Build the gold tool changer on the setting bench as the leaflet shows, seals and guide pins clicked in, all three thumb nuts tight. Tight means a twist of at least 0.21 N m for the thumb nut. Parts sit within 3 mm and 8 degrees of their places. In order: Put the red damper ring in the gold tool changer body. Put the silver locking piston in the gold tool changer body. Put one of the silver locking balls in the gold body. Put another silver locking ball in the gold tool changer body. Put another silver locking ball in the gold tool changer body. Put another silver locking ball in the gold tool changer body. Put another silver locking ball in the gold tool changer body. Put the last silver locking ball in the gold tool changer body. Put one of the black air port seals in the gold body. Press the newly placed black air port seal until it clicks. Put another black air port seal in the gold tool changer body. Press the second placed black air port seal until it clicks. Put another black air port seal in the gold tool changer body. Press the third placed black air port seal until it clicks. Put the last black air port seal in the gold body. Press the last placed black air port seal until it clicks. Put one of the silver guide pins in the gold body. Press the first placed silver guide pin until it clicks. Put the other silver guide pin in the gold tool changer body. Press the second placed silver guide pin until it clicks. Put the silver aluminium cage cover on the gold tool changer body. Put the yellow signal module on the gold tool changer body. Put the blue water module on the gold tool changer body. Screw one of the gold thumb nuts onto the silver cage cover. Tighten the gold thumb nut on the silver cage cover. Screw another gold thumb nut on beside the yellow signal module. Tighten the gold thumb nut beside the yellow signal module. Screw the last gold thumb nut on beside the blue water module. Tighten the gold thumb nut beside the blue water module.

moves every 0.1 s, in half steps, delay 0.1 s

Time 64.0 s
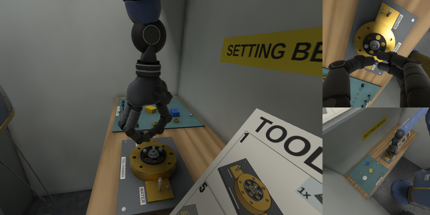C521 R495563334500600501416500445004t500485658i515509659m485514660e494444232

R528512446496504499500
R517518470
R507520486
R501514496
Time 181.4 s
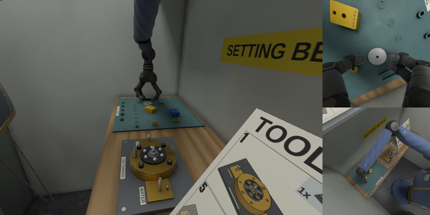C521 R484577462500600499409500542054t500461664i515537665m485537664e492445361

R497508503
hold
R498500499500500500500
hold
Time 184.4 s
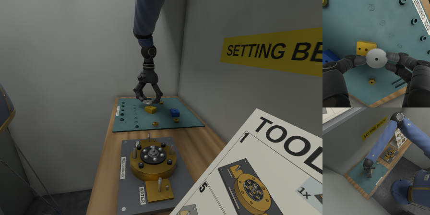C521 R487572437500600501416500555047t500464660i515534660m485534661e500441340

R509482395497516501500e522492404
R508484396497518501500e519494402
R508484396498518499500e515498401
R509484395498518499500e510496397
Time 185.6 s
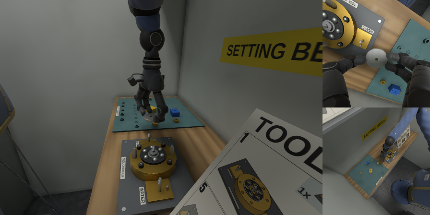C521 R495562367501600501444500583047t500464660i515534660m485533661e504439269

R508482396497518501500e471518387
R507484398498518499500e468524390
R507488405498516499500e467526398
R506496419497514501500e473530418
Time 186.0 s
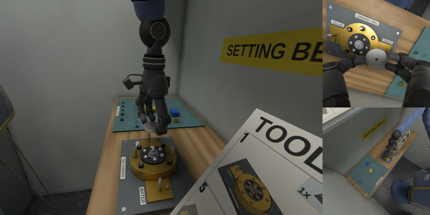C521 R497559345501600501455499589047t500464660i515534660m485533661e498442243

R507504434497512501500e477528434
R503510456
R500512477498504499500
R499510491
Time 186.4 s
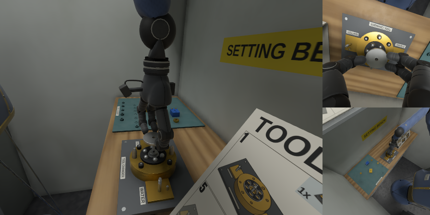C521 R499561332500600501462499592047t500464660i515534660m485533661e493448228

R499506497
R497502501498500499500
hold
R497496501
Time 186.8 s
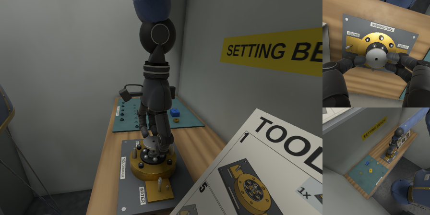C521 R499563331500600500463500593047t500464660i515534660m485533661e493449227

hold
hold
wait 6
R497504501
R497512503
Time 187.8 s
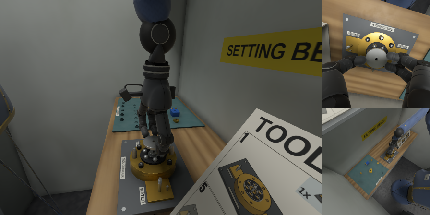C521 R499563331500600500463500593047t500464660i515534660m485533661e493449228

R497516503
R497518501
R498520499
R498518499
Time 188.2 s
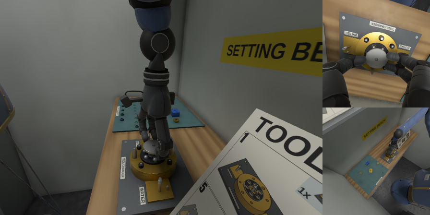C521 R499567331500600500463500593047t500464660i515534660m485533661e494450228

R496510501
hold
hold
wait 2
R497494501t500503499i500498500m500497499
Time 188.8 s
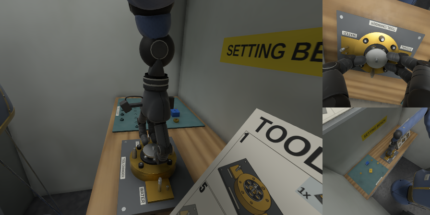C521 R499570331500600500463500593047t500464660i515534660m485533661e495452229

R497492501t500501500i500499500m500499500
Rt500499501i500501500m500501500
Rt500498503i500502502m500502501
Rt500496506i500504504m500504503
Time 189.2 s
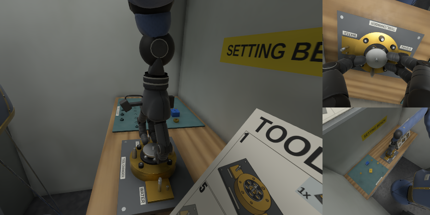C521 R499569331500600500463500593048t500464660i515534661m485534661e495452229

Rt500499502i500504505m500505505
Rm500503504
Rm500501502
Rt500500499
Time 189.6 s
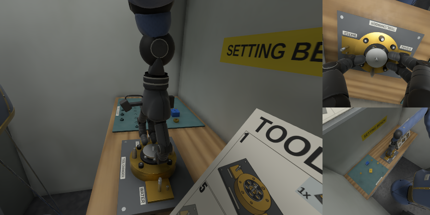C521 R499569331500600500463500593054t500462663i515538666m485539665e495452229

hold
Rt500498501
hold
Rt500499501
R497494501
R497482501
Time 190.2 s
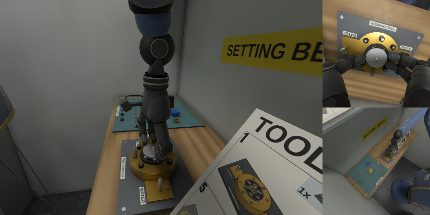C521 R499569331500600500463500593055t500460664i515538666m485538666e495452229

R498466506t500498503i500504506m500504506e492488497
R494456534500494500500t500497506e501468526
R490456567500490500500i500503505m500503505e515458559
R491470595500486500500e527460589
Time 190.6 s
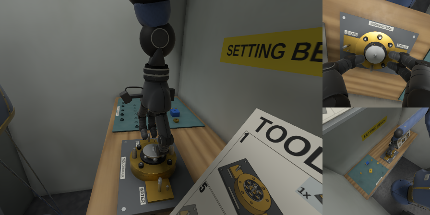C521 R499563334500600500461500592061t500459667i515542670m485542670e495448231

R490488607500484500500e532468603
R490500609500484500500
R489504607500484500500
R489506607502484501500t500499500e525492605
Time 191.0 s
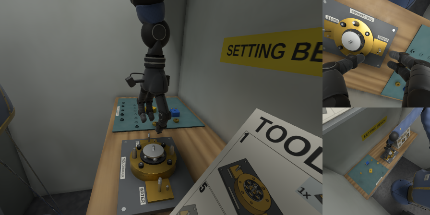C521 R497560356500600499451501587063t500457670i515543672m485542672e501439255

R489506607503484499500e520492603
R488504608503484499500e515494604
R490504609503484499500e512500602
R490506609502484501500e509504603
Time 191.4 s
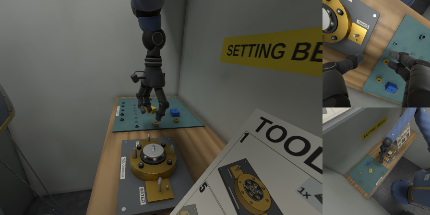C521 R495562380500600499441501581063t500457670i515543672m485542672e505436280

R490506609502484501500e505506604
R490504609503484499500e501506603
R488506608503484499500e497508601
R489506607503484499500e493510600
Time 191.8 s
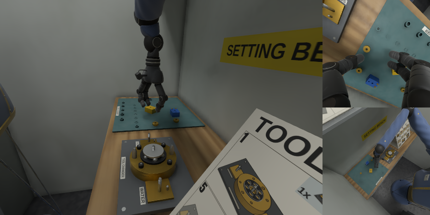C521 R493564403500600499431501573064t500456670i515543672m485542672e505436304

R490510598503486499500e490514592
R492512586503488499500
R493516566501490498500
R494518545
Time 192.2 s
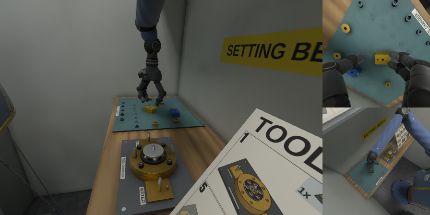C521 R491566425500600499424500565064t500456670i515543672m485542672e503437325

R495518526503496499500
R496514511
R497508503
hold
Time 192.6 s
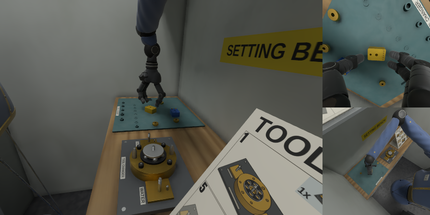C521 R490571432500600500422500562064t500456670i515543672m485542672e502441332

R497498501500500500500
hold
hold
hold
R496510499
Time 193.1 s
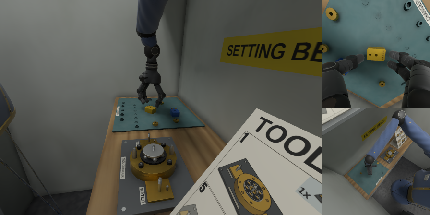C521 R490571432500600500422500562064t500456670i515543672m485542672e503441332

R496524499
R498532499
R497532501
R496526501e503514510
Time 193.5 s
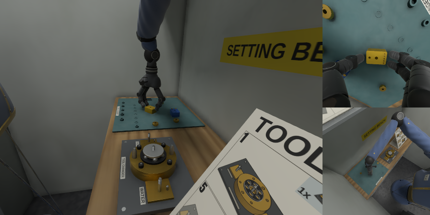C521 R490577432500600500422500562064t500456670i515543672m485542672e504444333

R496516499e502510507
R498504499
hold
hold
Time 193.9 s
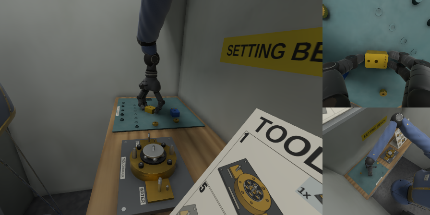C521 R490580432500600500422500562064t500456670i515543672m485542672e504446334

R497498501t500502498i500496494m500496494
Rt500505492i500495493m500495493
Ri500495492m500495492
Rt500503494i500496493m500496493
Rt500500501i500498498m500501500
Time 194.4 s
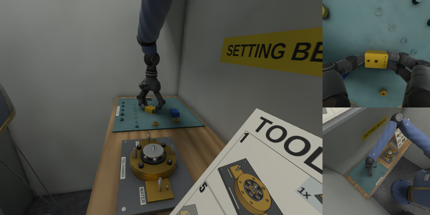C521 R490580432500600500422500562054t500461664i515537665m485537665e504446334

Rt500500505i500499501m500499501
Rt500505504i500497502m500497502
Rt500509501i500495500m500493499
Ri500495500
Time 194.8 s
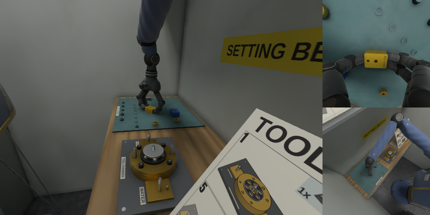C521 R490580432500600500422500562054t500460667i515536664m485537664e504446334

Rt500509495i500494496m500492495
hold
Rm500493496
Rt500509496
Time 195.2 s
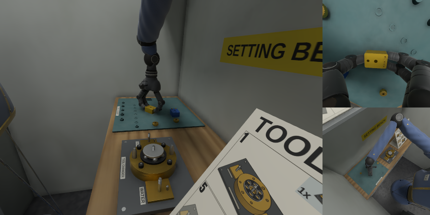C521 R490580432500600500422500562051t500462666i515535663m485535662e504446334

hold
hold
R497496501
Ri500496499m500494498
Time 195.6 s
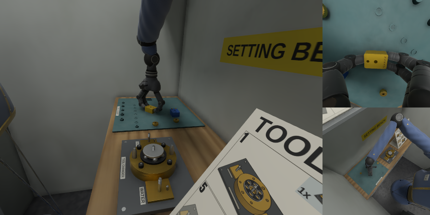C521 R490580432500600500422500562051t500462665i515535662m485535662e504446334

hold
hold
R496484499
R496472492500498500500
R499462468500488500500
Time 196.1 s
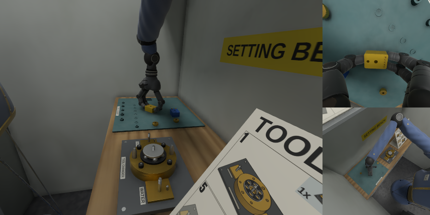C521 R490578431500600500421500562051t500462665i515535662m485535662e504446334

R499460438500478500500
R501462411500472500500e505466417
R501470398498468499500e504466408
R502476394498466499500e503474403
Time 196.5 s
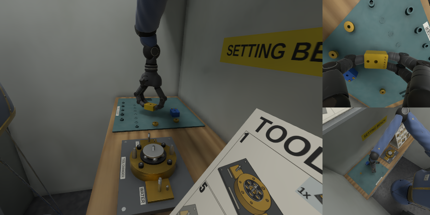C521 R491571416501600500412500547051t500462665i515535662m485535662e505439320

R502480394497464501500t500509496i500496500e500480400
R501480394497464501500e498484395
R501480394497464501500e496488394
R501480392497464501500e492490393
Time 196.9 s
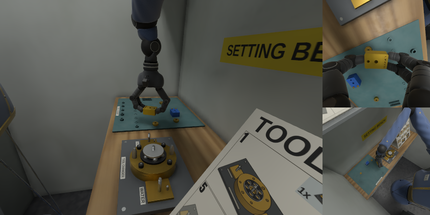C521 R492567393501600500402501522051t500462664i515536663m485536662e505433298

R501480394498466499500e487490391
R502482396498466499500e484494394
R502484401497468501500
R501492415497472501500e496536401
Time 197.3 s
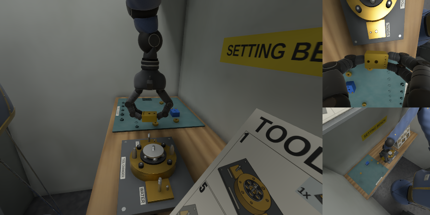C521 R493563369501600501400501495051t500463664i515536663m485536662e502431273

R500500430498476499500e501548415
R501510451498484499500
R500512472498492499500
R498512489
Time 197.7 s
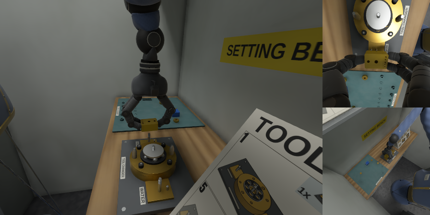C521 R494564356500600501402501480051t500463664i515536663m485536662e501438256

R496506499
R497502501
hold
hold
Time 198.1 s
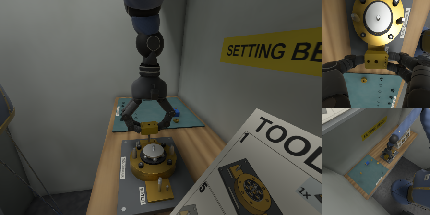C521 R494566355501600500402501480051t500463664i515536663m485536662e501439255

hold
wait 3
R499500502494500504500
R499506504491500507500
R498510506
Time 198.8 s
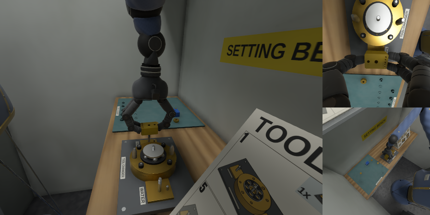C521 R494567355498600497402498479051t500463664i515536663m485536662e502439256

R497514501
R498518499500500500500
R498522499
R497524501e507514505
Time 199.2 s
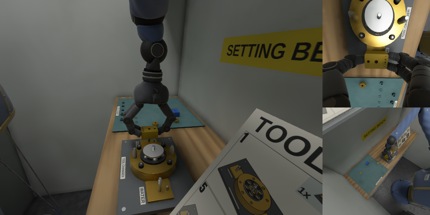C521 R494571355497600496402496480051t500463664i515536663m485536662e503441259

R497524501
R497520501
R497516501
R497508501
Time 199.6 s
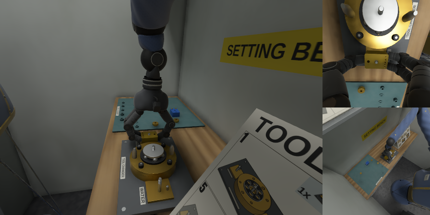C521 R494576355497600496402496480051t500463664i515536663m485536662e505443261

hold
hold
Rt500508496i500496499m500495499
Rt500502500i500499500m500498500
Rt500499501i500501501m500501501
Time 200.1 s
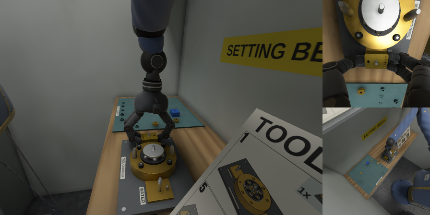C521 R494577355497600496402496480051t500463663i515536663m485536662e505444261

Rt500498504i500502504m500502504
Rt500497506i500503506m500503506
Rt500497506i500503507m500502506
Rt500498503i500502504m500503504
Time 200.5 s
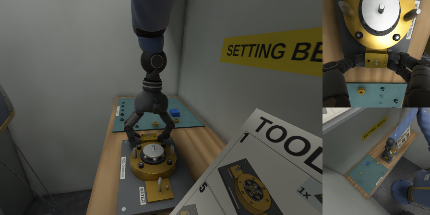C521 R494577355497600496402496480058t500459668i515540668m485540667e505444261

hold
Rt500500498m500501501
hold
Rt500499499
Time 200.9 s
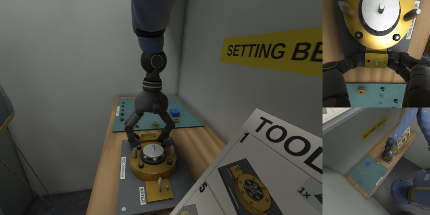C521 R494577355497600496402496480061t500458670i515541670m485542670e505444261

hold
hold
R498482499
R497466501500502500500t500499502i500501502m500501502
R502450513500508500500
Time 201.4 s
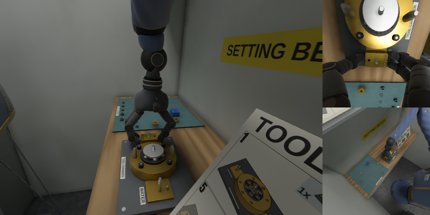C521 R494575355497600496402496480062t500457669i515541671m485542670e505444261

R510446531498520499500t500499501i500501501e494472517
R525456567499542497500e502474552
R537476597499560496500e513490579
R543490609500568496500e519506592
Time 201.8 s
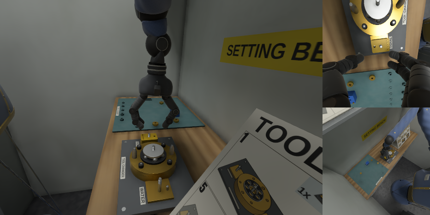C521 R498566365497600497400497503064t500456671i515542672m485543672e504438266

R545494610501572496500e519514592
R544498608501572496500e518518592
R542498607501570496500e514520590
R543498609502570494500e511524591
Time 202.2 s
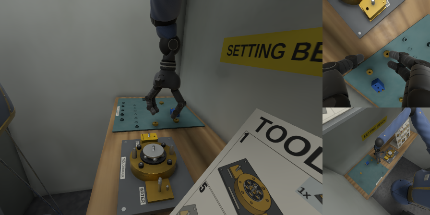C521 R508566389498600497416500554064t500456671i515542672m485543672e507439287

R544496608502570494500e509526591
R542498601501566496500e507528586
R537502592503560497500e505532579
R531508577504550495500e504532565
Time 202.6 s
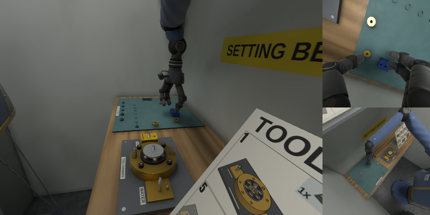C521 R518566412498600498454501589064t500456671i515542672m485543672e508444308

R525512560502540494500e502530552
R515518540501528496500e503528537
R507518522503516499500
R502512507
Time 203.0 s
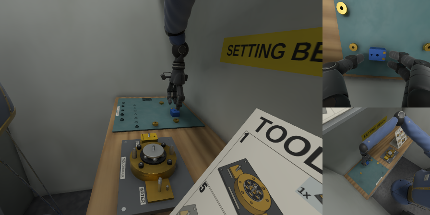C521 R522569424500600499479501598064t500456671i515542672m485543672e509449321

R500506500
R497500501501500498500
hold
R497498501
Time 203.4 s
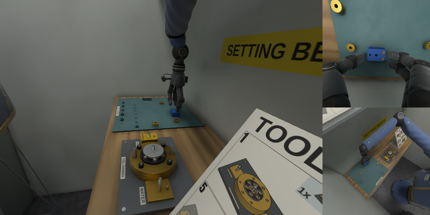C521 R523571425500600500481500598064t500456671i515542672m485543672e509451321

hold
hold
hold
R497510501
R498524499
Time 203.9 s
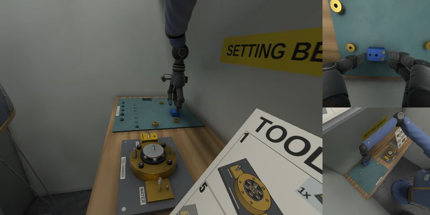C521 R523571425500600500481500598064t500456671i515542672m485543672e509451321

R498532499500498500500
R497532501
R497526501
R498516499
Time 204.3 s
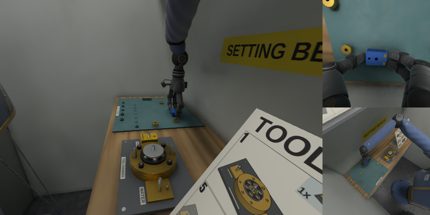C521 R523579425500600500480500598064t500456671i515542672m485543672e510455322

R498506499
hold
hold
Rt500504495i500495493m500494493
Rt500506491
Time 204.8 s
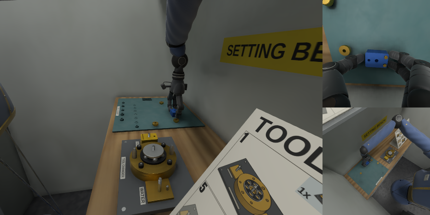C521 R523580425500600500480500598064t500456670i515542672m485543672e511457322

Ri500496492m500495492
Ri500496493m500496493
Rt500500503i500500501m500500501
Rt500502506i500498502m500498502
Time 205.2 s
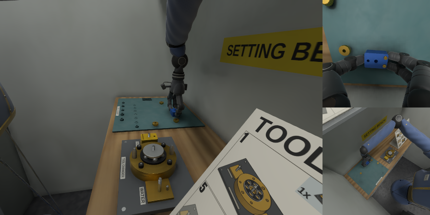C521 R523580425500600500480500598053t500461662i515536662m485536662e511457322

Rt500506504i500496502m500496502
Rt500508501i500493499m500494499
Rt500508498i500493496m500493496
Rt500509495
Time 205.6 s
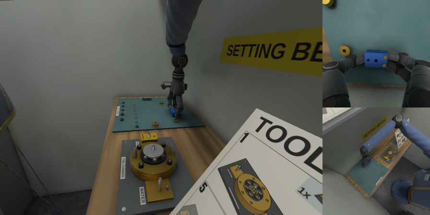C521 R523580424500600500480500598052t500462668i515536665m485536665e511457322

hold
Rt500509495
hold
R496490501
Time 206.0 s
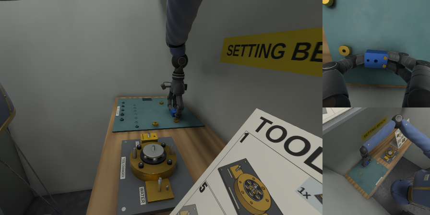C521 R523580425500600500480500598051t500462666i515535663m485535663e511457322

R496480499
R494468483500494500500e497480486
R490462458500484500500e497468461
R486460433500474500500
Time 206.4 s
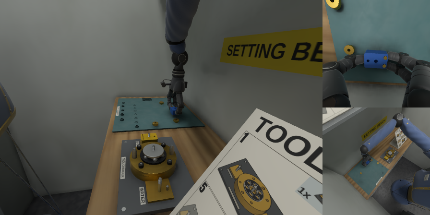C521 R523576422500600500476500597051t500462665i515535663m485535663e510454320

R482468415500466500500
R481476408500464500500
R482480408498464499500
R482482408497464501500e494482419
